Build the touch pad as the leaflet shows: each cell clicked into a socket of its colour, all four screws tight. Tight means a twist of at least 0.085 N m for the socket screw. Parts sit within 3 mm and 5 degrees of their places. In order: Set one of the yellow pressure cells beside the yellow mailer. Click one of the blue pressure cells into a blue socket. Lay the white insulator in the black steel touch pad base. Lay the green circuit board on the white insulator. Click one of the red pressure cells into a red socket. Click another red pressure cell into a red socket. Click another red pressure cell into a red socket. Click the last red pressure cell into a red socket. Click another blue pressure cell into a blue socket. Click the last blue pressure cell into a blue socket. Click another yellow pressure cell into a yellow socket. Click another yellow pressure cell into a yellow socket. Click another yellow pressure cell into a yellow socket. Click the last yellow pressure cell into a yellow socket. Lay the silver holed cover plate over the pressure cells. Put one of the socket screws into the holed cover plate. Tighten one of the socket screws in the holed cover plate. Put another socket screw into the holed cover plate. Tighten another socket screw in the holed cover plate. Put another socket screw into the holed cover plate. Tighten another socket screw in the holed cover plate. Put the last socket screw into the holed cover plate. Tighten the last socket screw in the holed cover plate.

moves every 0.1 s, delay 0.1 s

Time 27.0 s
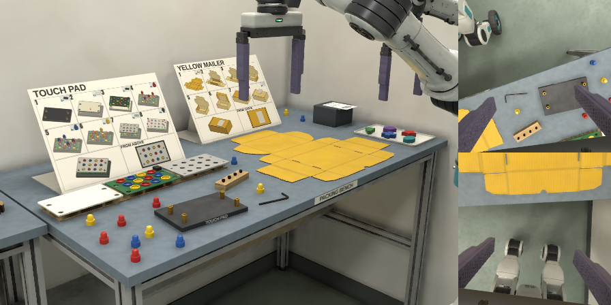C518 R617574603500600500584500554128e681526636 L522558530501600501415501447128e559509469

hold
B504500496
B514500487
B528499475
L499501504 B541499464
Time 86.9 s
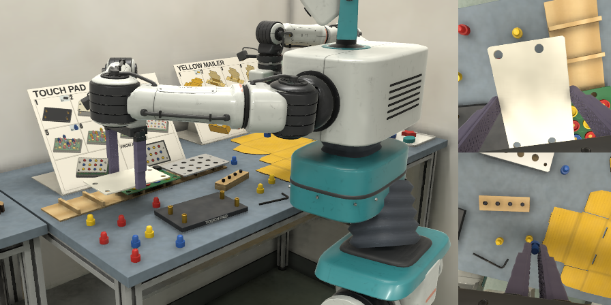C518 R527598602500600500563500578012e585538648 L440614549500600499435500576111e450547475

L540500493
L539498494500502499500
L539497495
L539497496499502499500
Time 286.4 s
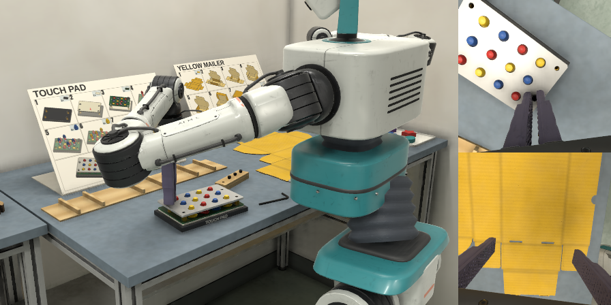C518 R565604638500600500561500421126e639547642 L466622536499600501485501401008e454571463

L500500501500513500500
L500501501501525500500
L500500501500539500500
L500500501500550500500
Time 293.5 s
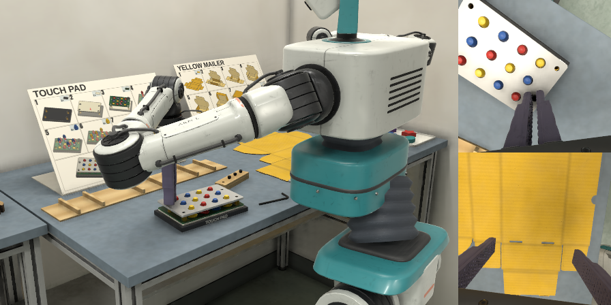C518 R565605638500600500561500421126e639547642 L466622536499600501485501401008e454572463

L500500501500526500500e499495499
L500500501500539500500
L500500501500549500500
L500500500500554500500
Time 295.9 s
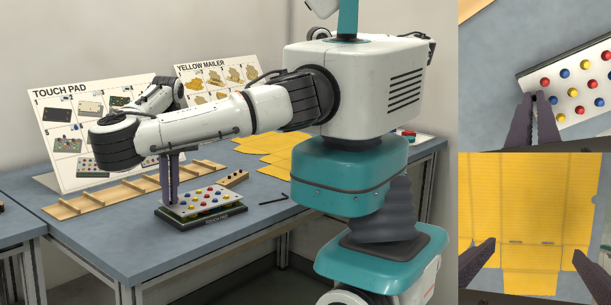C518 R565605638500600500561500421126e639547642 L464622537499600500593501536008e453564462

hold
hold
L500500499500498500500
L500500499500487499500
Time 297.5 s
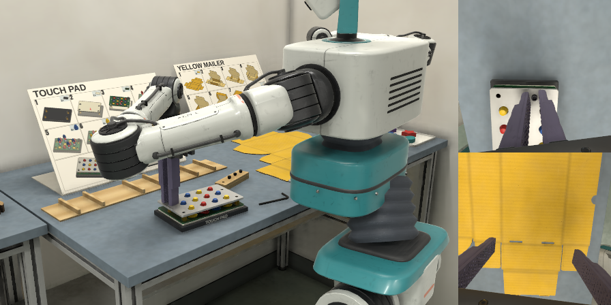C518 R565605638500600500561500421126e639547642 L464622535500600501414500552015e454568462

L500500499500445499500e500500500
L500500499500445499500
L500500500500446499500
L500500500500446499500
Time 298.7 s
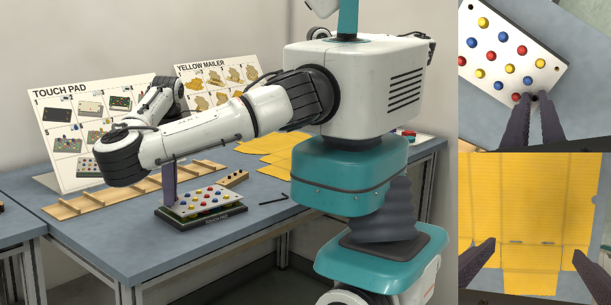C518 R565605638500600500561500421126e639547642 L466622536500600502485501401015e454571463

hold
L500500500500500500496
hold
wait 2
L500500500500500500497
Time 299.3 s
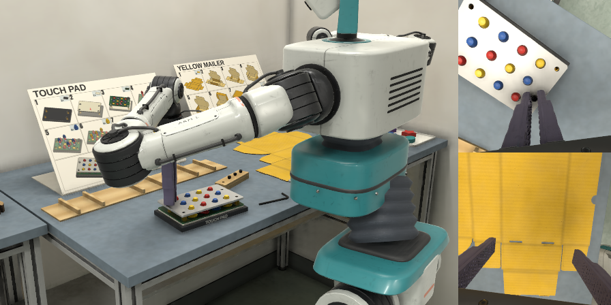C518 R565605638500600500561500421126e639547642 L466622535500600502485501401011e454571463

hold
L500500500500500500497
hold
L499500500500507500500
L499500500500519500500
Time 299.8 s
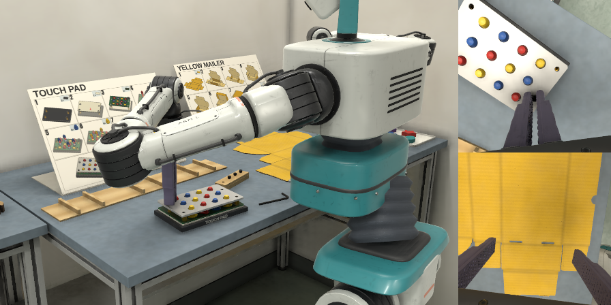C518 R565605638500600500561500421126e639547642 L466622536500600501484501401008e454571463

L499500500500533501500
L499500500500545501500
L499500500500552501500
L499500500500554500500
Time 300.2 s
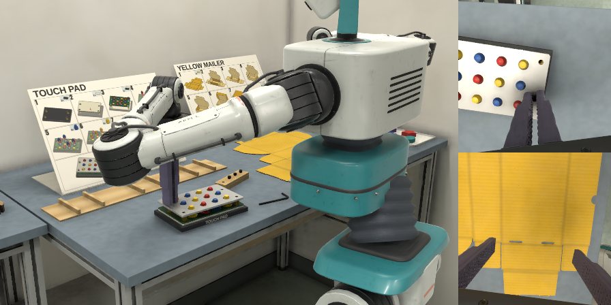C518 R565604638500600500561500421126e639547642 L466622535500600501427501432008e454570462

L499500501500555500500
L499500501500555501500
L500501501500554501500
L500501501500554501500e498494499
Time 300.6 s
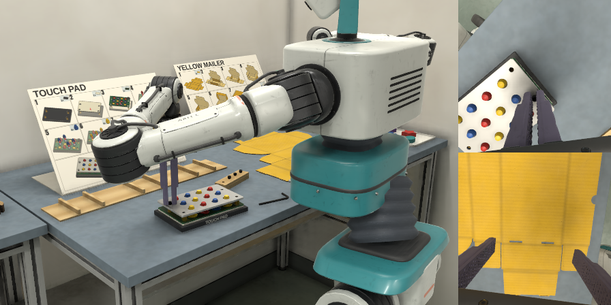C518 R565604638500600500561500421126e639547642 L465622535501600500400501508008e454569462

L500501501501555501500
L500501501500555500500
R500500500 L500500500500495500500
L500500500500472500505
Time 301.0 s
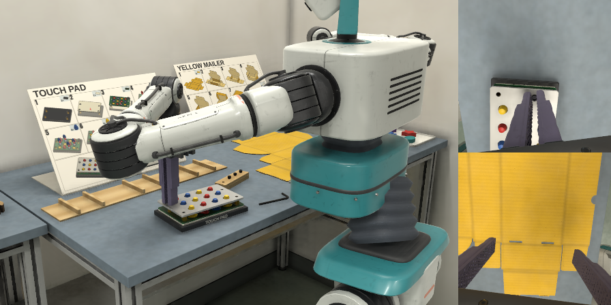C518 R565604638500600500561500421126e639547642 L464622535501600500423501564009e453567462

hold
L500500500500500500500
hold
L500500500500500500514
L500500500500500500508
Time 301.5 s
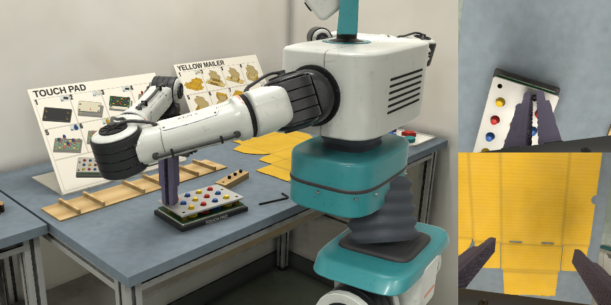C518 R565605638500600500561500421126e639547642 L464622535501600500410500544008e453568462

hold
hold
hold
hold
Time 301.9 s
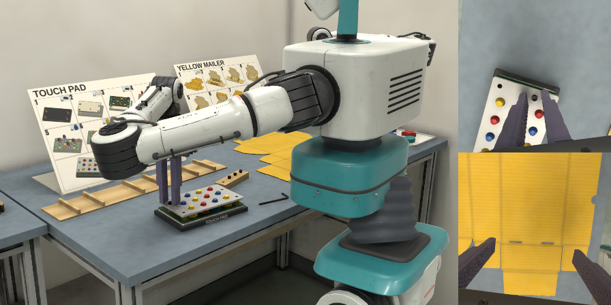C518 R565605638500600500561500421126e639547642 L464622535501600500410500544016e453568462

hold
hold
L500498500
L500495500
L502491502500500500506
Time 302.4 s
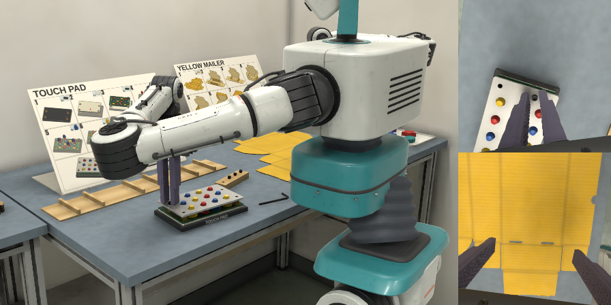C518 R565605638500600500561500421126e639547642 L464621535501600500410500544016e453567462

L504488504500500500505
L507486510
L511486517500501500507
L515490523500503500500e494490528
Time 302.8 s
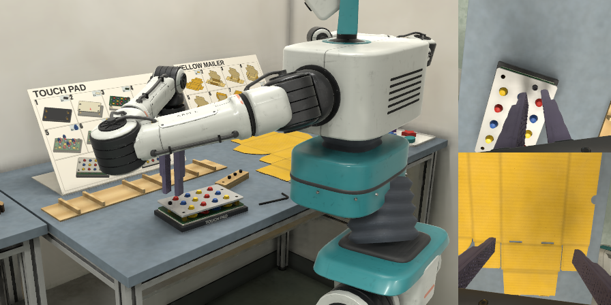C518 R565605638500600500561500421126e639547642 L467616538501600501410500544022e452566465

L516494526500505500500
L516497528500507500500e497494534
L517499530500508500500e499493535
L518500530500508500500
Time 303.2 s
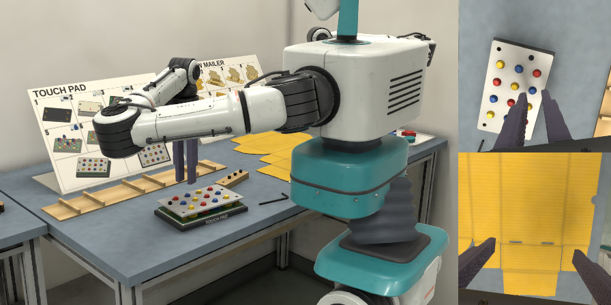C518 R565605638500600500561500421126e639547642 L474614550501600500414500551023e450563479

L518502529500508500500
L517503528500509500500
L516500528501509500505
L517499528501508500500
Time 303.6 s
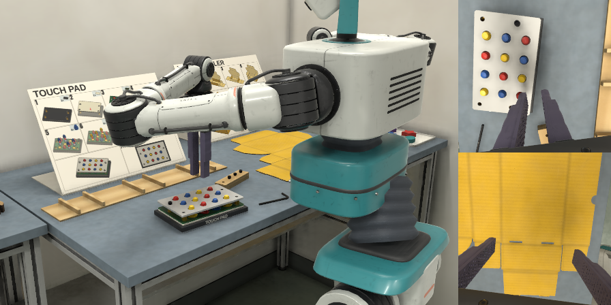C518 R565605638500600500561500421126e639547642 L482614564500600499423501563023e453563498

L518500529500508500500
L518500530500508500500e510495532
L517499530501508500500
L517499529501508500500
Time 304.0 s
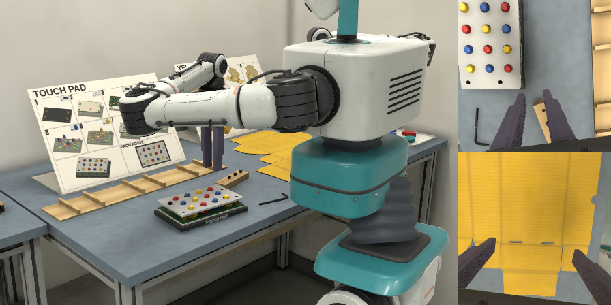C518 R565605638500600500561500421126e639547642 L489614576500600499430501571028e456562509

L517501529501508500500
L515505526500507500500
L512508522500504500503
L509511515501502500500
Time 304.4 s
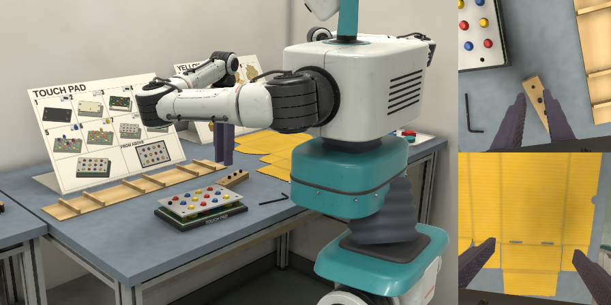C518 R565605638500600500561500421126e639547642 L496616588500600498438501579028e462561522

L506512510
L504509506
L502505504501500500496
hold
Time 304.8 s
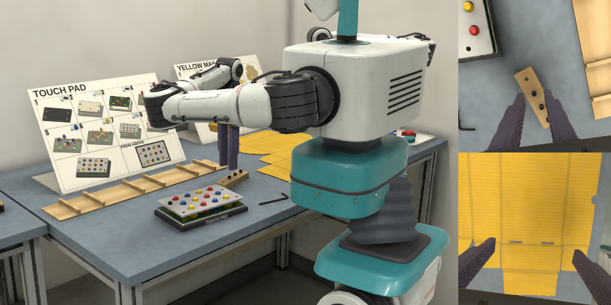C518 R565605638500600500561500421126e639547642 L498620592500600499439501579031e466563526

L501501500500500500500
hold
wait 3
L500501500
L500502499500500500496
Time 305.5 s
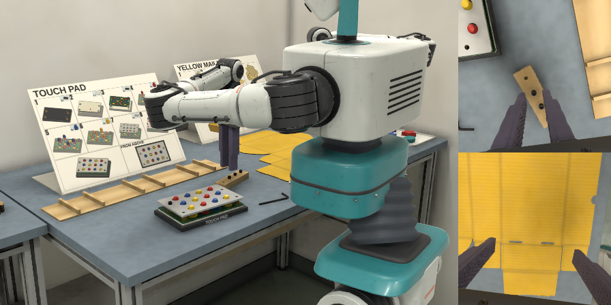C518 R565605638500600500561500421126e639547642 L498620592500600499439501579027e466563526

L500505499
L500507499
L500509499
L500510499500500500496
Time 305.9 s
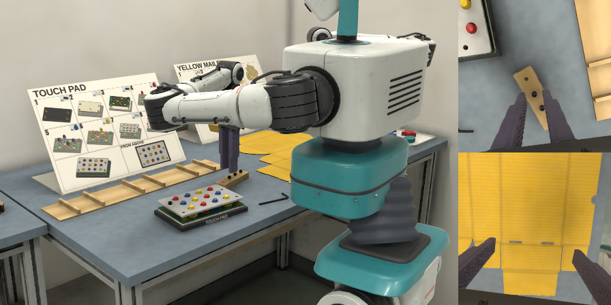C518 R565605638500600500561500421126e639547642 L498623591500600499439501579023e466565525

L500510500500500500496
L499508500
L500505500
L500503500
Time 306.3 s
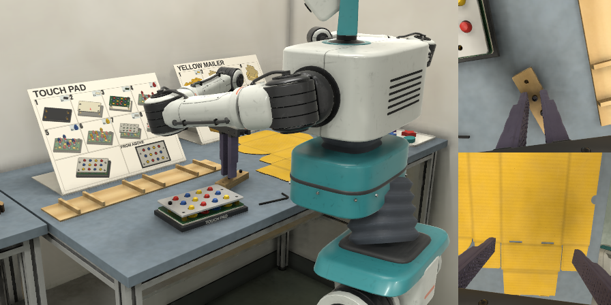C518 R565605638500600500561500421126e639547642 L498627591500600499439501579019e466566525

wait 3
L501500500
L501500500500500500493
hold
hold
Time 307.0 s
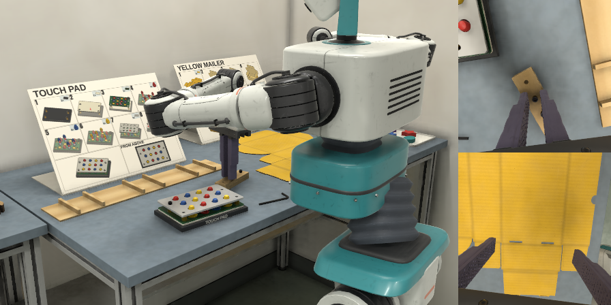C518 R565605638500600500561500421126e639547642 L499627591500600499439501579019e466567525

hold
L500500500500500500494
L500500500500500500496
L500500500500500500497
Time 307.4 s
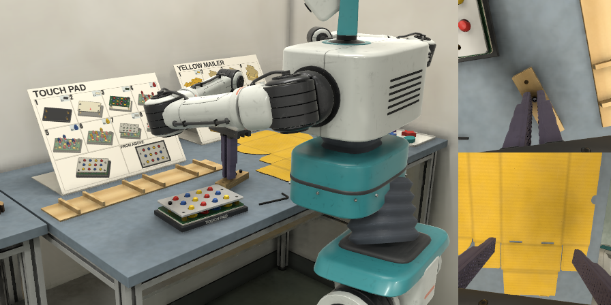C518 R565605638500600500561500421126e639547642 L499627591500600499439501579009e466567525

hold
L500500500500500500497
hold
L500500500500500500497
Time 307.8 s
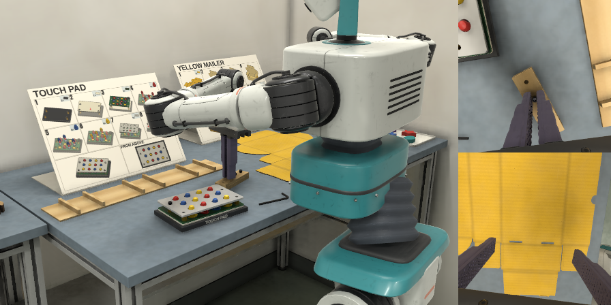C518 R565605638500600500561500421126e639547642 L499627591500600499439501579009e466567525

hold
L500501500500500500497
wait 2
L500498500500498500500
L500495500500496499500
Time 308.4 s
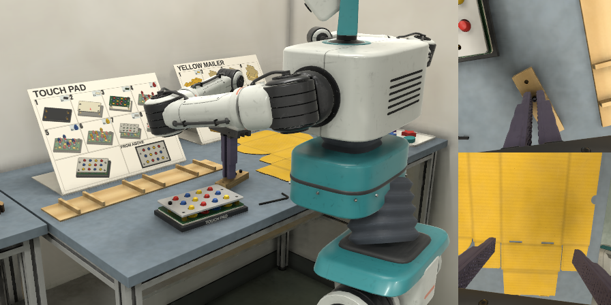C518 R565605638500600500561500421126e639547642 L499627591500600499439501579008e466567525

L500491500500494499500
L499488499500491500500
L499487498500487500500
L500487497500484500500
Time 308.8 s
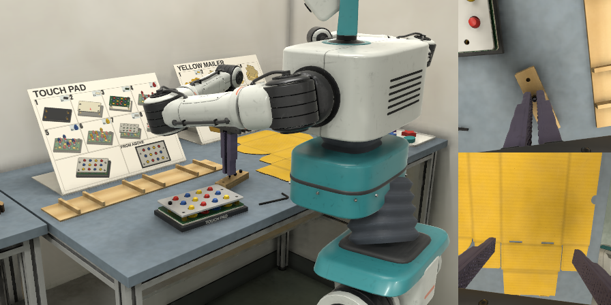C518 R565605638500600500561500421126e639547642 L499623591501600500430501572008e465565525

L499487496499483500500
L499489495499482500500
L499492493500482500500e496495495
L499495491500483500500
